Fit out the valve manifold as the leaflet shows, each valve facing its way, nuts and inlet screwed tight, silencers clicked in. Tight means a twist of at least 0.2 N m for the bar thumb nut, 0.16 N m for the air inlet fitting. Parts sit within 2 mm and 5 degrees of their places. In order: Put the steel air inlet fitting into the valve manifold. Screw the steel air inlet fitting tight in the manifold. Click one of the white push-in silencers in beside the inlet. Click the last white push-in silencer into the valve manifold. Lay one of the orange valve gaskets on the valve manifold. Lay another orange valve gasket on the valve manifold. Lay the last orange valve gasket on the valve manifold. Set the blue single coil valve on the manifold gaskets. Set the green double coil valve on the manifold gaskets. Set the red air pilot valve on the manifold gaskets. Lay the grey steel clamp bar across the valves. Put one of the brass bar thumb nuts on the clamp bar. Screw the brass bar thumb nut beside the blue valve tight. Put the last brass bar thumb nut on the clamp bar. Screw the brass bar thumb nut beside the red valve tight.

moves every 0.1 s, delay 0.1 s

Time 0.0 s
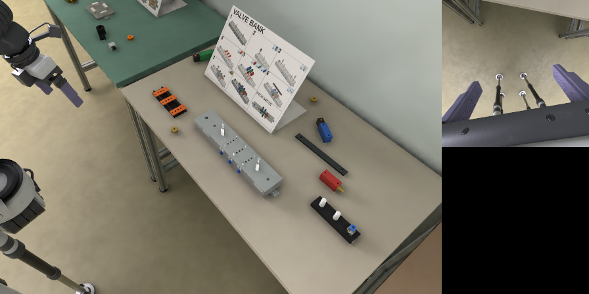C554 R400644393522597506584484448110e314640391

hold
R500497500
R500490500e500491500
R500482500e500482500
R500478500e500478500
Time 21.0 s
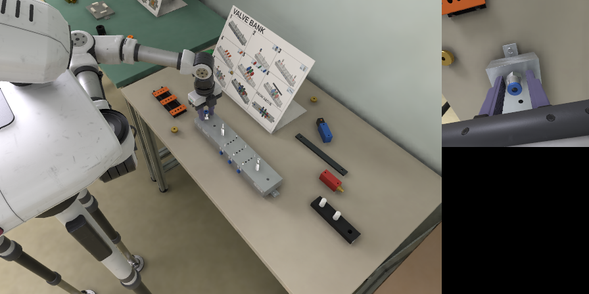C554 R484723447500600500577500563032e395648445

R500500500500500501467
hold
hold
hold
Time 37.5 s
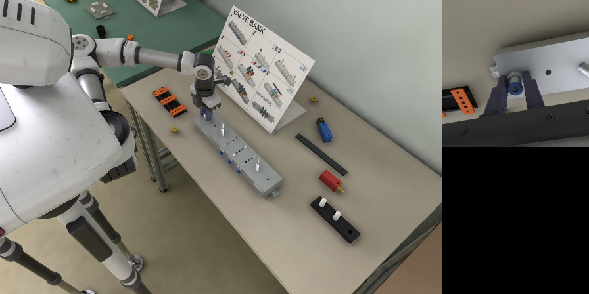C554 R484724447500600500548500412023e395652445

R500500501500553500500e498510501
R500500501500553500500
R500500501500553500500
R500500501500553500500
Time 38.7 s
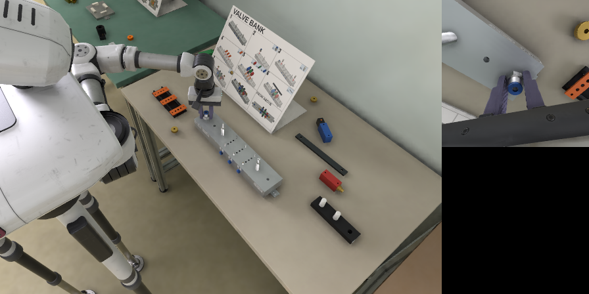C554 R484724447500600500403500525024e394659446

R500500500500550500500
R499500500500532500500
R499500500500513501500
hold
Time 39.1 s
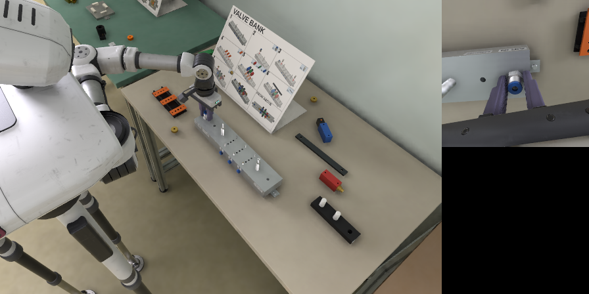C554 R485724447500600499432501573024e394660446

hold
R500500500500500500514
R500500500500500500509
hold
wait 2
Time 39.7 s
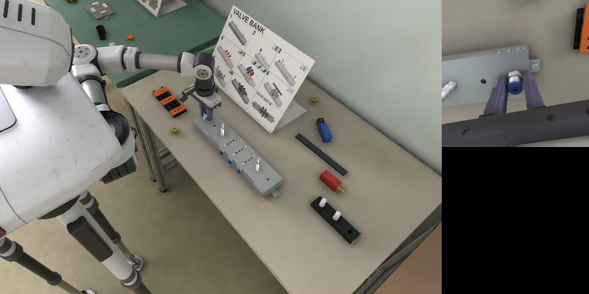C554 R485724447500600499432500574032e394660446

hold
R500500500
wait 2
R500494500
R500487500
R500481500
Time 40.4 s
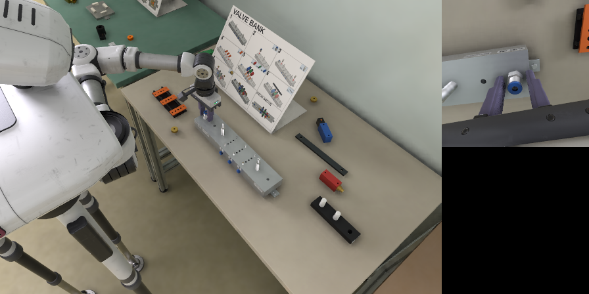C554 R485722447500600499432500574032e394659446

R501479499501499500500
R507475495501492498500
R515473488501483496500e507491502
R526475478501475494500e515488504
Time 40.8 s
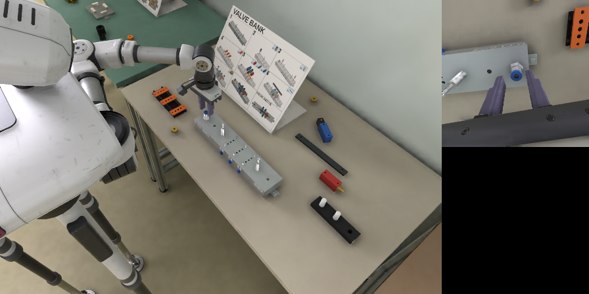C554 R486712446502600501427501568032e395654446

R534480470501471492500e523484505
R539485465501470491500e528486507
R541489464500470491500e535485507
R541494463499471491500e538488507
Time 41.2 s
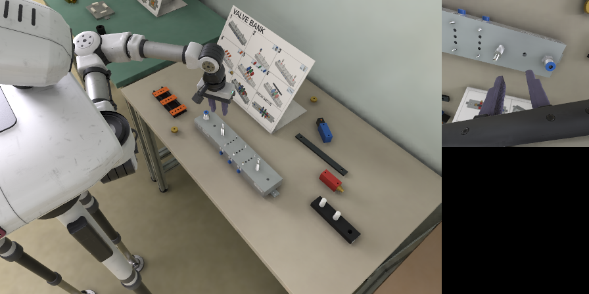C554 R501704433512599505406510532032e408648449

R541497462497471491500e541488505
R540499462496472491500e544489503
R540500461495473492500
R540501461495473492500
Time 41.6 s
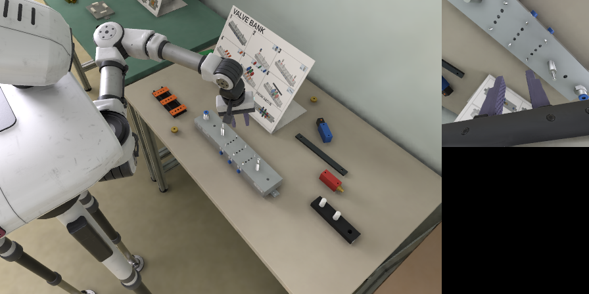C554 R518703417521597509403522491032e427643450

R539503461494473493500
R539505461492473493500
R538506461491474493500
R538507461491474494500
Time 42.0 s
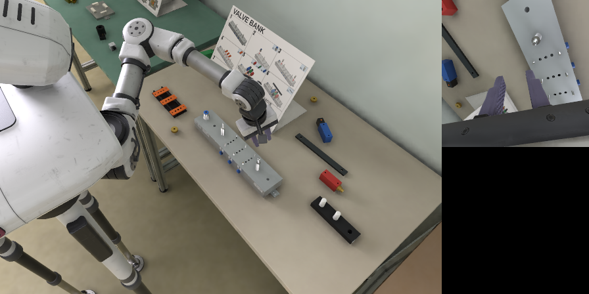C554 R535705400527596509417528452032e449640448

R538508460491474495500
R538509460489474496500
R537510460488474496500
R537511461488473497500e545515480
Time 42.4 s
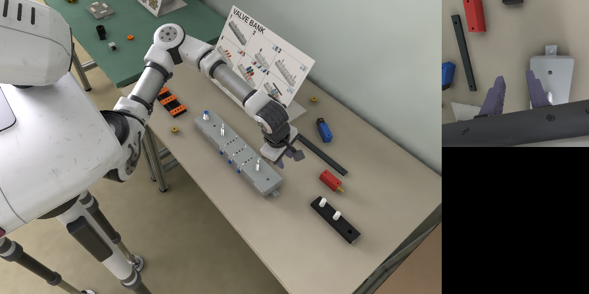C554 R552708383530595506443523421032e471642440

R537511461488473497500
R535513463487473498500
R532513467487474498500
R524512477490479499500
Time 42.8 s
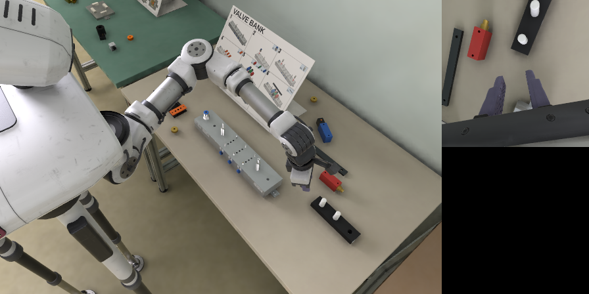C554 R567713367531595501479508402032e488649431

R515509486493484499500
R507505494496491499500
R503503499
R501502501
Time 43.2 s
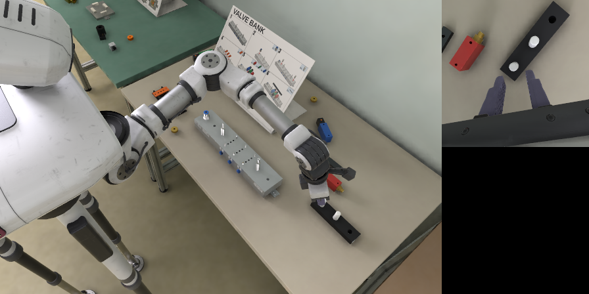C554 R573717362532595499499500400032e492652428

hold
hold
hold
hold
R503509501
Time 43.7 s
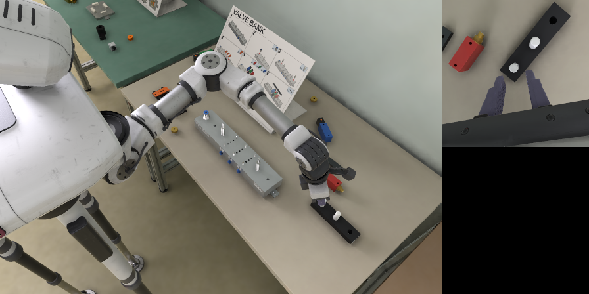C554 R573717362532595499499500400032e492652428

R507517502
R508520501
R507516500
R505514500
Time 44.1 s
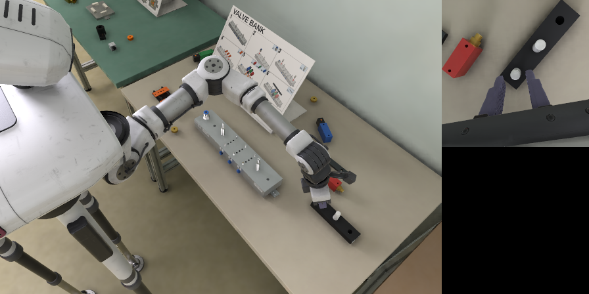C554 R576725362532595499499500400032e494656427

R505513500
R503508500
R501503500
hold
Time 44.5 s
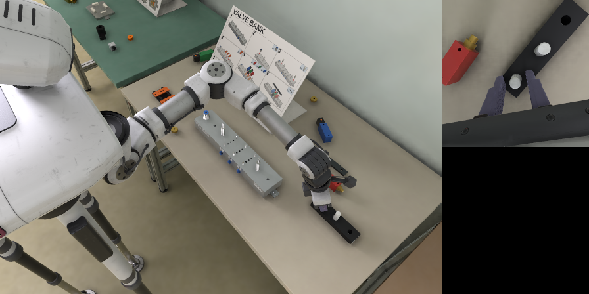C554 R577728362532595499499500400032e495658426

R500500500500500500467
hold
hold
hold
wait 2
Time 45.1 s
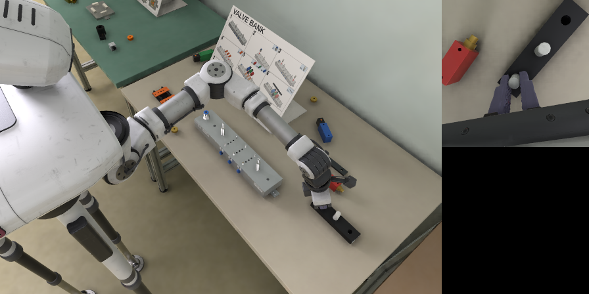C554 R577728362532595499499500400014e495658426

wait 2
R500496500
R500492500
R499488500
R499487501
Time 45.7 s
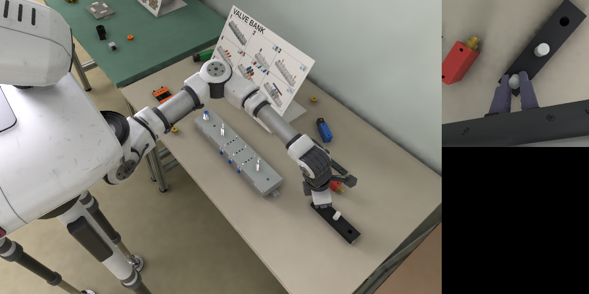C554 R577726362532595499499500400014e494657426

R497487504500498500500
R494489507500496501500
R489490513500495501500
R485490517500494501500
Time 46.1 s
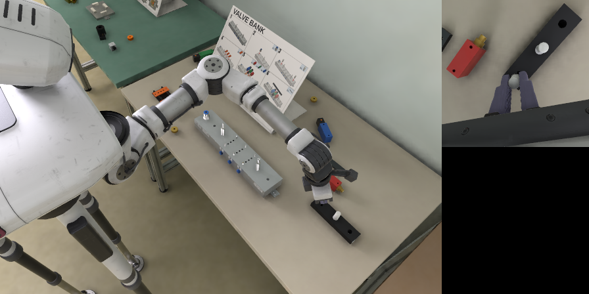C554 R575721364532595500502500400014e492653428

R484492518500494501500
R487494515500496501500
R493497508500498500500
R497499503
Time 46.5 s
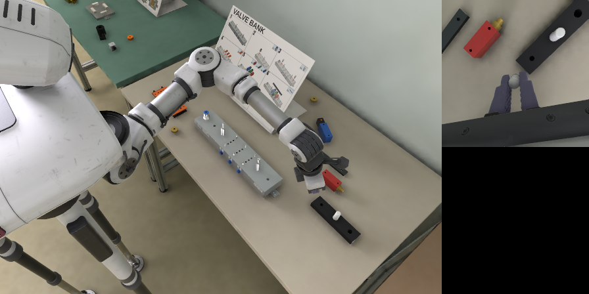C554 R569717371531595503509500400014e486651433

hold
hold
R492497510500497500500
R482493520500495501500
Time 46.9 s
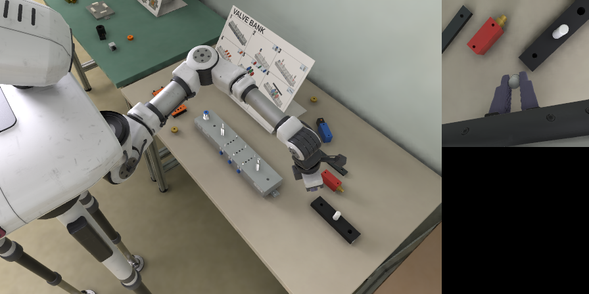C554 R567717373531595503511500401014e484650434

R472489531500493501500
R466488537500491501500
R463488539500490501500
R463487539500490501500
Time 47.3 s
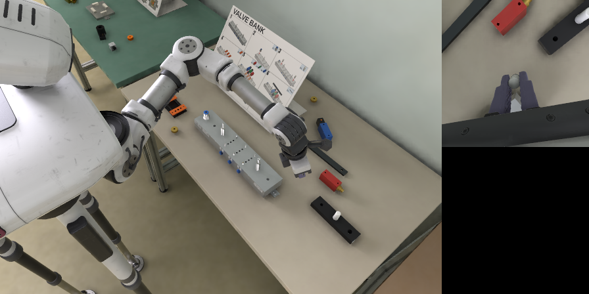C554 R556713385530595506522500402014e468646443

R462487539500491501500
R462488539500491501500
R461489539500490501500
R461489538500490501500
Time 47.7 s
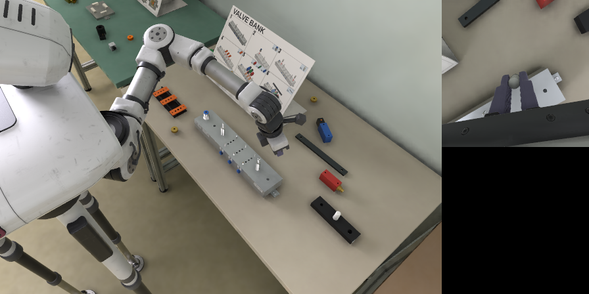C554 R540707402528595510535500406014e447642449

R460489538500490501500
R460489537500490501500
R459490536500489500500
R458492536501488500500e446501496
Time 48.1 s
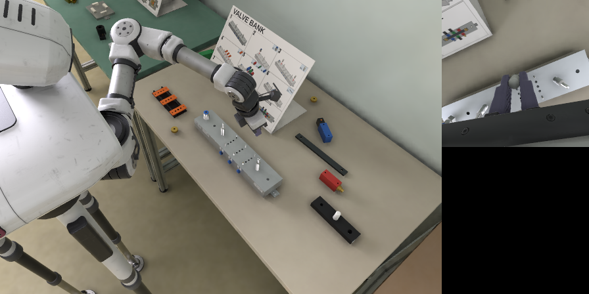C554 R523702418526596514549499413014e423641449

R457495535501488500500
R457498533501487500500
R458506528500486500500
R461515523501487499500
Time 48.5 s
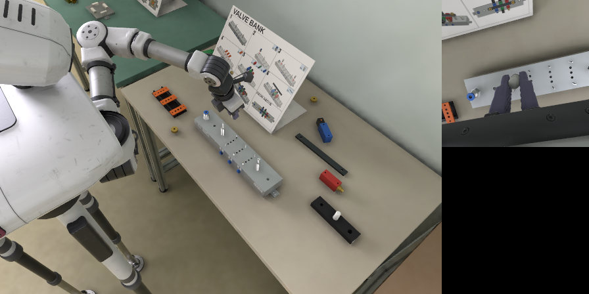C554 R504701432524595520564500423014e401642445

R470526515501489499500
R481534508501491500500
R490532503500494500500
R496525501500497500500
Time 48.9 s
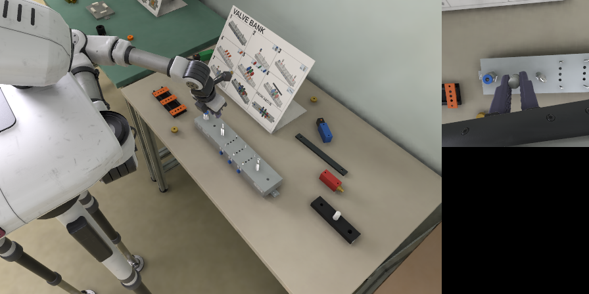C554 R493712438521595524575500434014e392648443

R499515500
R500507499
hold
R500500500
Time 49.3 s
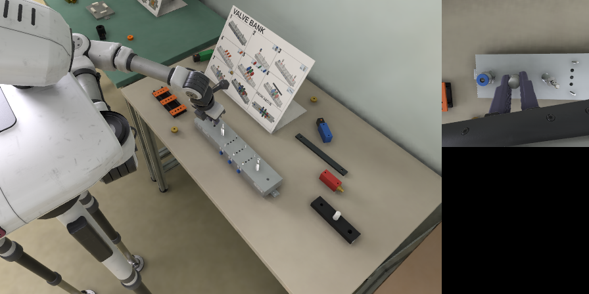C554 R492718437521595524576500435014e393649444

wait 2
R500501500
R500503500501499500500
R500504500
R500504500
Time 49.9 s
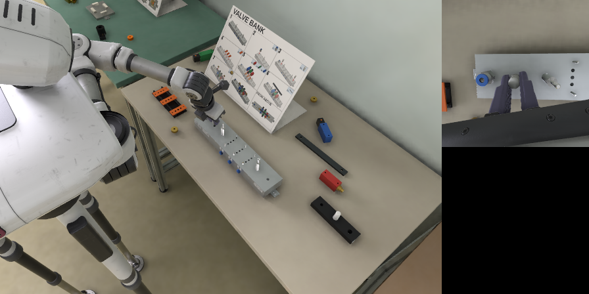C554 R492719437521595525577500436014e393650444

R500504500
R500504500
R500503500
hold
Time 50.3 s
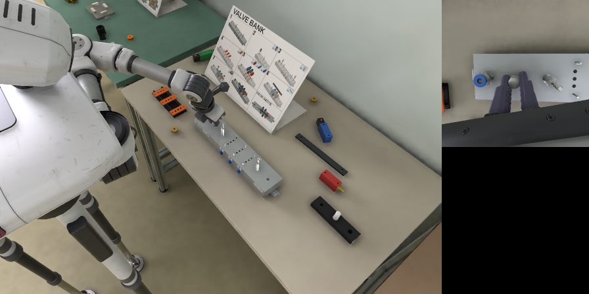C554 R492720438521595525577500436014e393650444

hold
hold
R500502500
R500504500
R500505500
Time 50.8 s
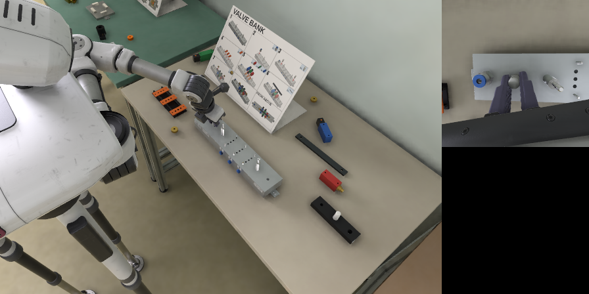C554 R492721437521595525577500436014e393651444

R500505500
R500505500
R500504500
R500504500
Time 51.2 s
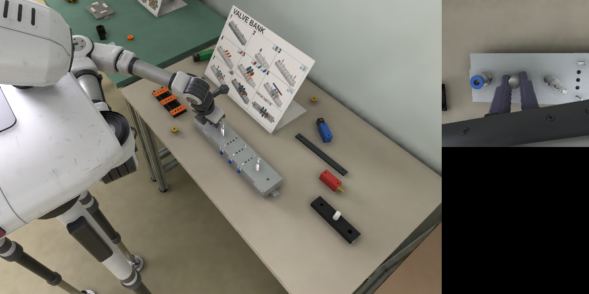C554 R492723437521594525577500436014e394651445

hold
hold
R500501501
R500499501
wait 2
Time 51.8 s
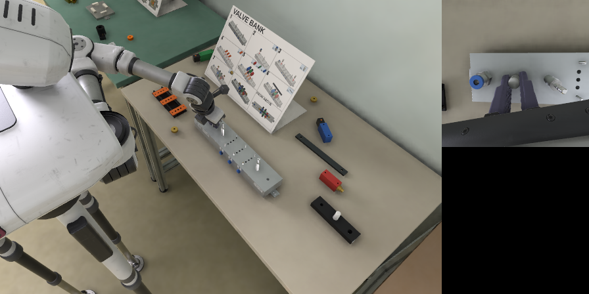C554 R492723437521595525577500436014e394651445

R500499500500500499514
hold
hold
hold
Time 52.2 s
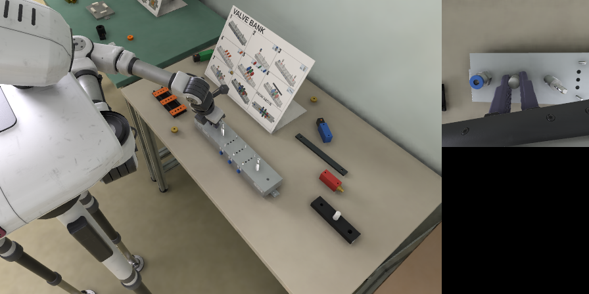C554 R492723437521595525577500436015e393652444

hold
R500500500
hold
R500500500
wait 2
R499496499
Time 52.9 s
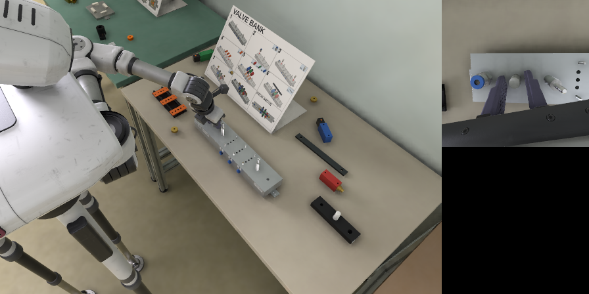C554 R492722438521594525577500436028e393652444

R498491497
R497487496
R497485496500501500500
R496481495500505501500
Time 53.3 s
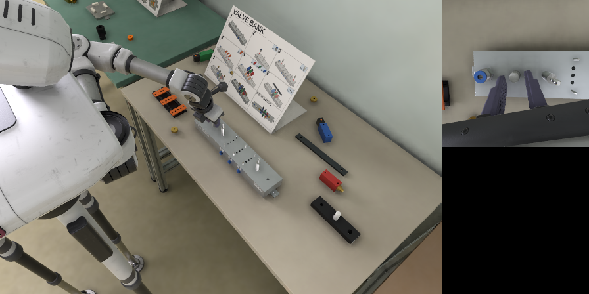C554 R491717436522594525576500435028e391649443

R496477493499510501500
R496472491499514501500
R498470489499517502500
R504473485499518502500
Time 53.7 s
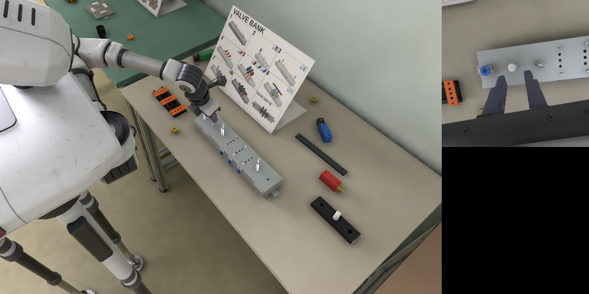C554 R490706432524595520563500422028e387645440

R513480481499518501506
R524488475499518500500
R533494470499517500500
R539499466499515500500
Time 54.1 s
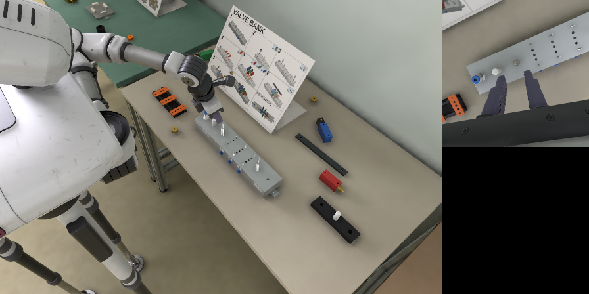C554 R499700422527595512540500408030e397643444

R541503465500513499500
R542504465500511499500
R542505465500509499500
R542506465500508499500
